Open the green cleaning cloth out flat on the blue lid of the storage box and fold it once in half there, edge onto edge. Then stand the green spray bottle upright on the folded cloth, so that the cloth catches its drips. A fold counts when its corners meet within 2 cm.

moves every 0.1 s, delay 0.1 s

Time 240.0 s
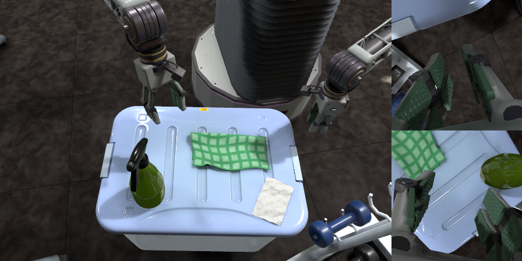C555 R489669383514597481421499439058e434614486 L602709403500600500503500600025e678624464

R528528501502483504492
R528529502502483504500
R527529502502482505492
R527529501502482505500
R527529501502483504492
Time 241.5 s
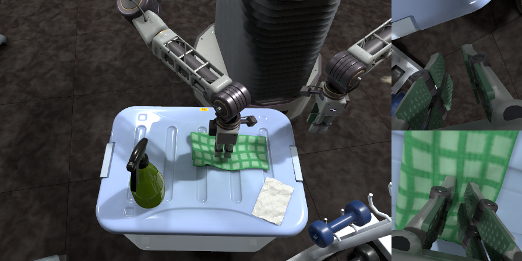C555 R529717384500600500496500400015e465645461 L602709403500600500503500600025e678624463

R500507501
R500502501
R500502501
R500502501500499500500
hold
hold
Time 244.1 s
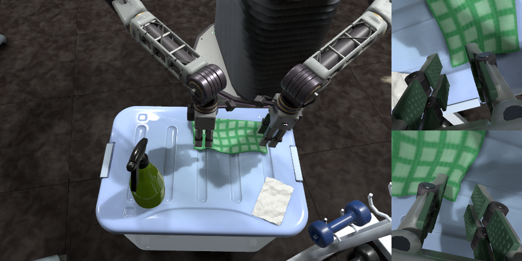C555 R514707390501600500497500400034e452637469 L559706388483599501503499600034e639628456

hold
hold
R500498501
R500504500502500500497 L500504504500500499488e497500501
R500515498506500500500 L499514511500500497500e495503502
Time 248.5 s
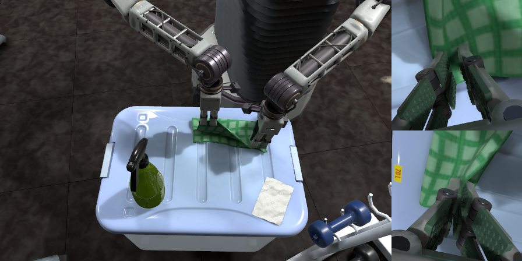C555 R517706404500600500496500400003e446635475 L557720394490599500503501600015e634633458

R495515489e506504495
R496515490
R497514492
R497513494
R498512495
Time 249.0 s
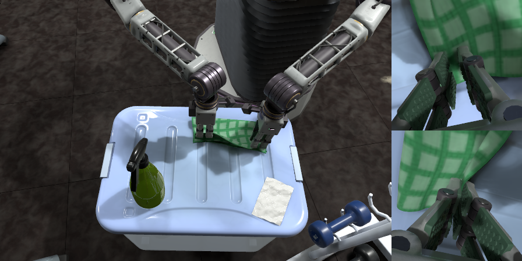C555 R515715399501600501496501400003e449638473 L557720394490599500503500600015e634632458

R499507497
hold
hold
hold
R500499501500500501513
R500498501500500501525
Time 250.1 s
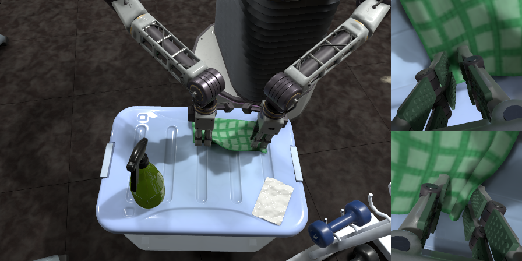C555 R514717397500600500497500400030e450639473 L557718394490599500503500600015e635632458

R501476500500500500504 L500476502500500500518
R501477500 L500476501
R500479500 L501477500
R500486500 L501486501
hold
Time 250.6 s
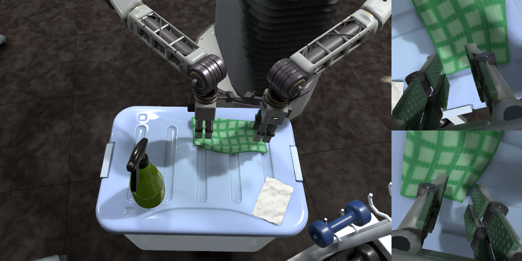C555 R514705397500600500497500400034e448635473 L557706394490599500503501600034e639627456

hold
hold
R494488498499507498505 L522497504500500499497e519496499
R486478495498514497509 L545497508500500497495e540495500
R483474495497517497500 L554497509500500496500e545495503
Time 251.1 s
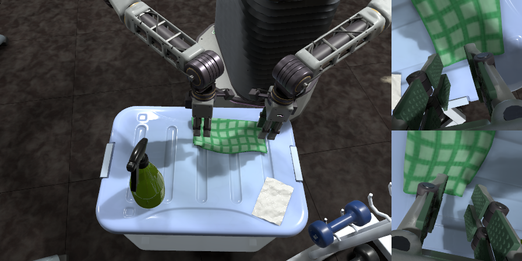C555 R512701395502600499489499401040e447634473 L564705394491600500503501600029e643626456

R484475495497517496504 L553497509501500496497e541495505
R484475495498517496500 L552498509501500495500
R483476495498517496505 L550501510500500495500
R483475494498516496500 L543508510
R484475495498516496504 L535515510501500499500
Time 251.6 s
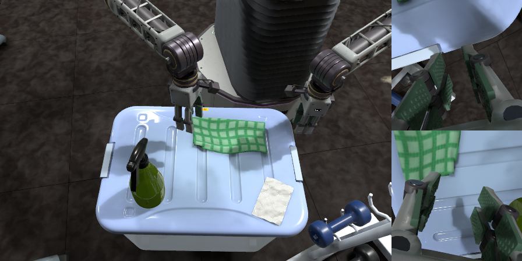C555 R503689393507600493460497408053e440626479 L589705399499600499503501600026e667623459

R484475495497517497500 L526521509501500499500
R483475495497517497504 L517524508e507507506
R483475494498516496500 L509525505
R483475494498516496504 L503524502
R483475495497517497500 L499523502
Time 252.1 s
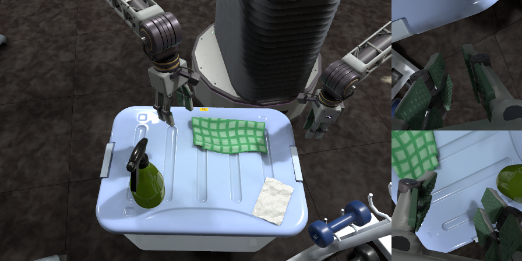C555 R493675389512598485431497428063e435617484 L602718403500600500503500600026e675627463

R484475495497517497505 L497519500
R484475495498516496500 L492512501
R485477495498515496500 L487505501
R491485497498509498500 L484500501
R497494500 L484498501
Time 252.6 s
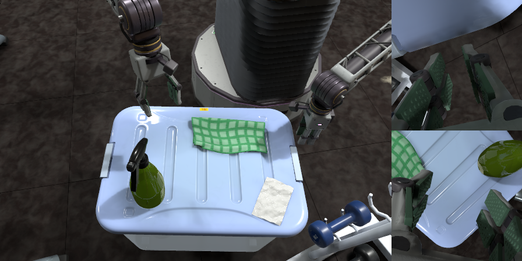C555 R484662386513597477412500452071e432608489 L597727403500600500503500600026e670632463

R500498501 L483498501
R501498501500500500500 L482499501
L480498502e484500495
L478498502
L486498501
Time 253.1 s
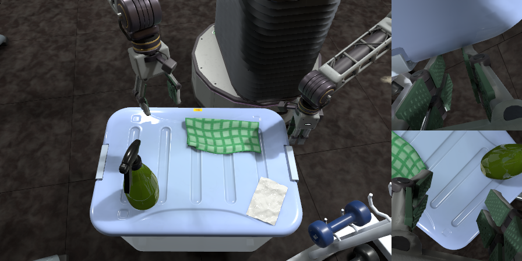C555 R484662386513597477412500453070e432607490 L589727403501600500502500600025e663633461

L493498501
hold
R501498501
L496498500
L489498500500500501500
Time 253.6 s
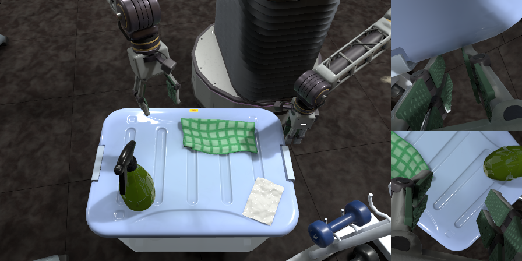C555 R483662386513597477412500453070e431607490 L587727403501600500502500600025e661633461

L481498501500499501500
L476497501499498501500
L477497501499498501500
L478497500
L477497500500499502500
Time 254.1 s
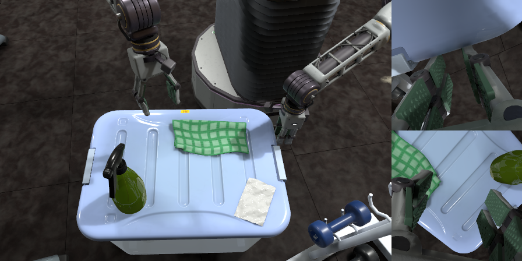C555 R483662386513597477412500453070e431607490 L579727403501600500499500600025e655634460

L477497500500498501500
L477497501499498501500
L477497501499498502500
L478497501499498502500e481499498
L478497501499499501500
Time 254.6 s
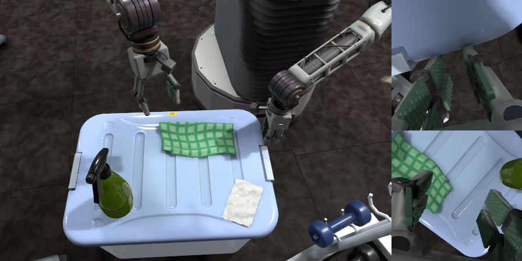C555 R483662386513597477412500453071e431607490 L568727403501600501494500600025e645636460

L478497500499498501500
L477497500
L479497501500498501500
L486497501
L494497501499500501500
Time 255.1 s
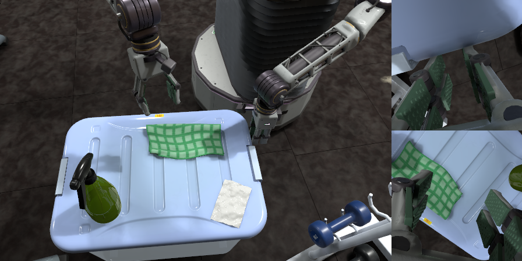C555 R483662386513597477412500453070e431607490 L559727403501600501491499600026e635636460

L498497500
hold
R498498499500501500500 L500496501
R486495487498506500500 L510492503
R475491475497512500500 L521486505
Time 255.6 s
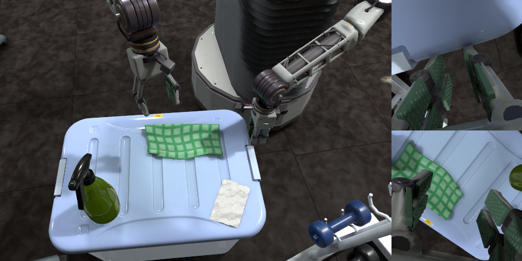C555 R482662385512596477411500454070e431608490 L558726404500600500491500600026e634636460

R471489471496514499500 L525480506
R470489470496514499500 L522474508
R469489469496513500500 L519467508e527484496
R469489469495514500500 L516462508e524481496
R469489470495514500500 L515461508e523482498
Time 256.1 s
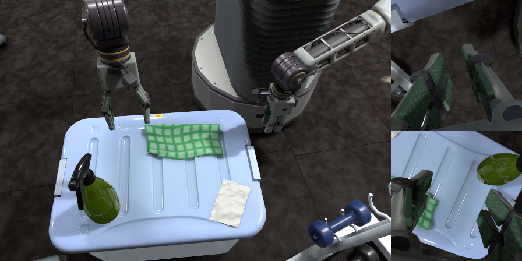C555 R467658369507595469403500476070e434613484 L568715407500600499491501600026e651630458

R469489470495514500500 L516462509501499500506e521484499
R469489469495514500500 L516465510500494501500
R469490470496514500500e515506477 L516467510500488502513
R469490470496514500500 L517471511499485503500
R471489472495513501500 L517473511499484503508
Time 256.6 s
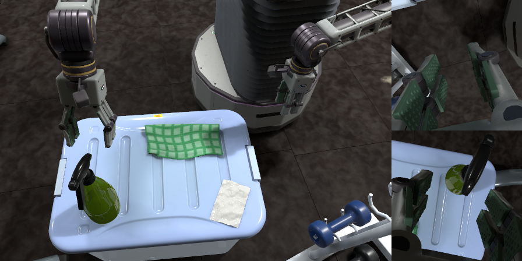C555 R447653350499592461400501505070e441618473 L577694412497600498479502598039e666622458

R483492484497508501500 L517474512499483503500
R495496495498503501500 L517473511499483504508
L517473512499483504500
L517474512499483503508
L517475511499483503500e521490510
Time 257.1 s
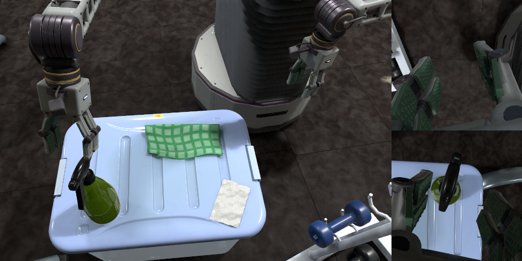C555 R441651344494591458401500515071e445619467 L586680418492599493448502586057e681618464

L517474511499483503508
L517474511499483503500
L515476511498484503500
L509485507499491502500
hold
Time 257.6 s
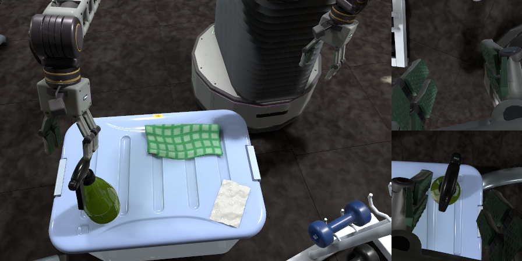C555 R441651344494591458401500515071e445619467 L595667424489598486425501566070e693614470

L501499501501500500500
hold
hold
hold
R501497501 L500499500
R500496501
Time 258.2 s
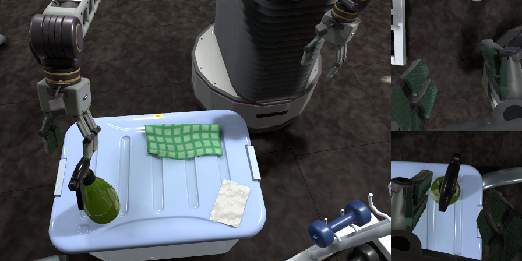C555 R441651344494591458401500515071e445619467 L595666424489598487424500565070e694613471

hold
L500499501
R501498501
hold
R503505500500499500491
R506518499500497500500
R506524497500496500491
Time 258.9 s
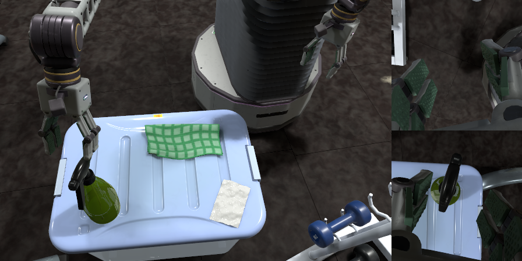C555 R442652343494591458401500514069e445619467 L595666424489598487424500565070e694613471

R504522495500497500500
R502517494
R501515494
R500510496
R500504498
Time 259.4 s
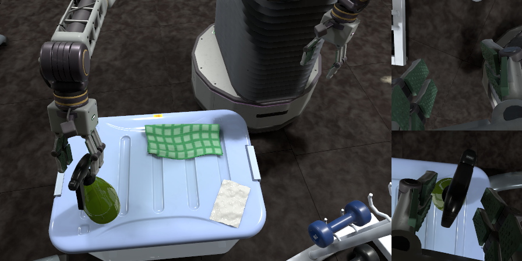C555 R443663341496591458401500510060e448623465 L595666424489599487424500565070e694613471

hold
hold
hold
R501497502500500500460
R501497502500500500460
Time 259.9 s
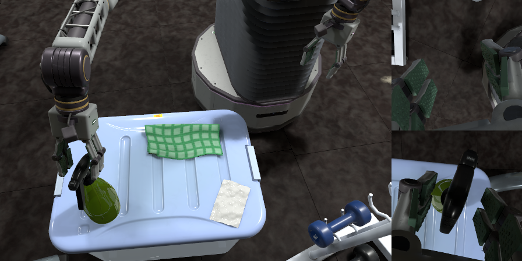C555 R443666339496591458401500510060e449624464 L595666424489599487424500565070e694613471

R500498501500500500460
R500498501500500500460
R501498501500500500470
hold
hold
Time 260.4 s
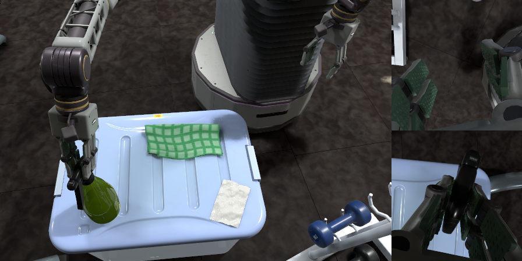C555 R443666340496591458401500510022e449624464 L595666424489599487424500565070e694613471

hold
R503488504
R506478508
R508472509499500500500
R508473508
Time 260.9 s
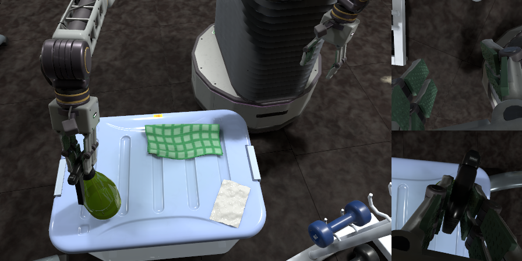C555 R445661341496591459401500510021e447623466 L595667424489599487424500565070e694613471

R505482505
hold
hold
hold
hold
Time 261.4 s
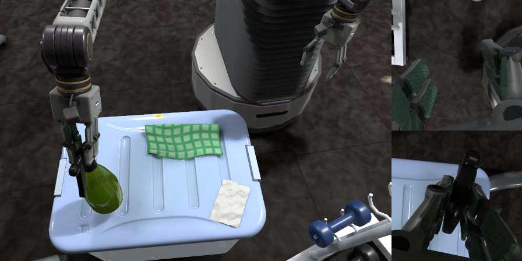C555 R446656343496591458401500510021e446621467 L595667424489599487424500565070e694613471

R514496515499503500500
R527495529500506500500
R531495534500507500500e484493521
R531495532500507500500e487492518
R531496532501507500500e490492515
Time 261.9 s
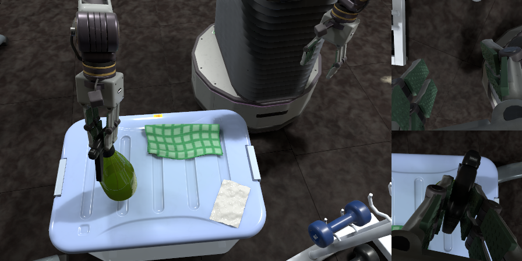C555 R457655354492590458402500519021e440619475 L595666424489598487424500565070e694613471

R531496533501507500500
R531495533500507500500
R531496533500506499500
R531496532501507499500
R531496532501507500500
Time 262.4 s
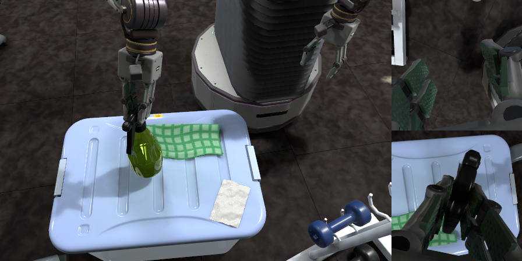C555 R474654372487590459405500532021e435613484 L595666424489599487424500565070e694613471

R531495533500507500500
R531495533500507500500
R531496532500507500500
R531497531500507500500
R527498528500506499500
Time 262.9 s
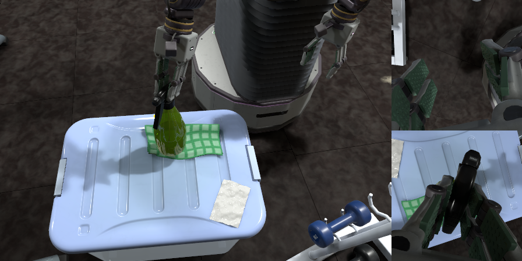C555 R491654389481590462410500544021e434612485 L595666424489599487424500565070e694613471

R522501523500505499500
R513506514500504500500
R506510506
R502512502
R500512501
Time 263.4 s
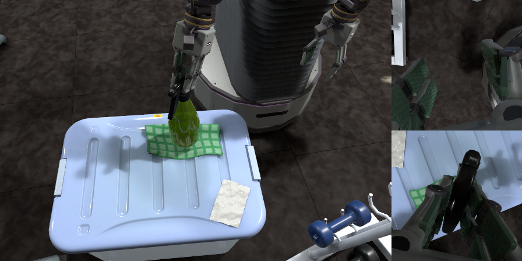C555 R499658398479591463413500550021e435615484 L595667424489599487424500565070e694613471

R500512501
R500511501
R501506501
hold
hold
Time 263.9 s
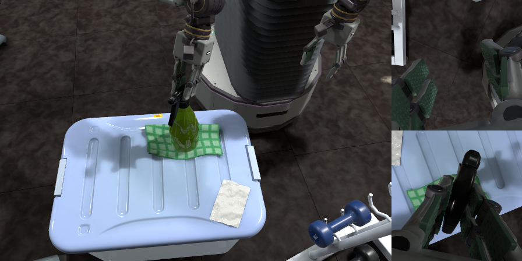C555 R499664397479591463413500550021e435617485 L595666424489598487424500565070e694613471

hold
R500499501500499500539
hold
hold
hold
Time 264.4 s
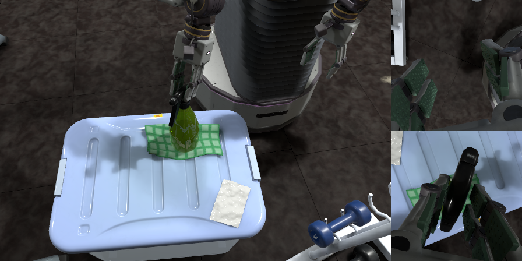C555 R499664398479591463413500549038e435616485 L595666424489599487424500565070e694613471

hold
hold
R502492503
R505480508
R507471513
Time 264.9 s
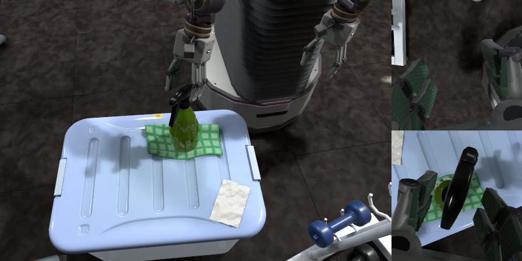C555 R499662398479591463413500549061e435616485 L595667424489599487424500565070e694613471

R509470516
R511471519500501500506
R514472524
R517472529501500500512
R520473533
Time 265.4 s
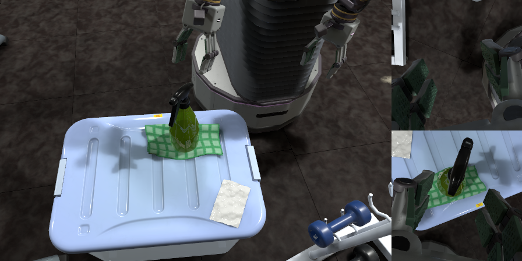C555 R505648407479590463413501550067e434613484 L595666424489599487424500565070e694613471

R521473536500500500507e507503488
R521474536e510505484
R516480527e510508484
R508490513501500500500e508506489
Re504503495
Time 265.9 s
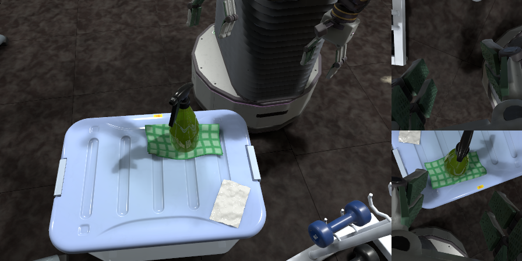C555 R515634425479590463413501550080e437615479 L595666424489598487424500565070e694613471

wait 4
R501499501
hold
R500499501
R500499501
hold
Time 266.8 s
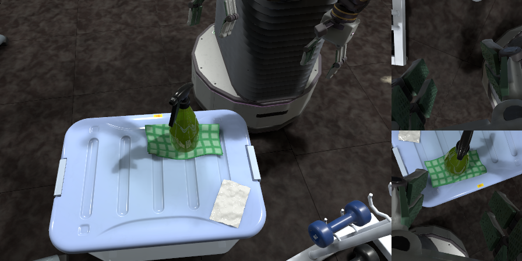C555 R515635425479591463413500550080e437615478 L595666424489599487424500565070e694613471

hold
hold
hold
hold
hold
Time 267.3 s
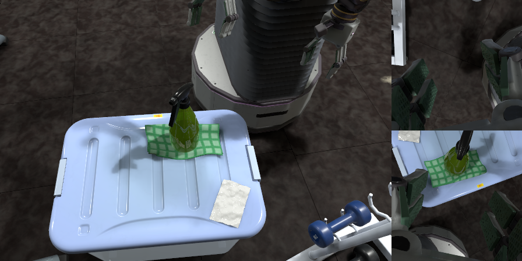C555 R515635426479591463413500550080e437615478 L595666424489599487424500565070e694613471

hold
hold
hold
hold
hold
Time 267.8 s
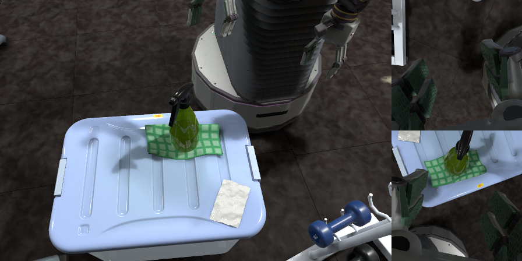C555 R515635426479591463413500550080e437615478 L595666424489599487424500565070e694613471

done
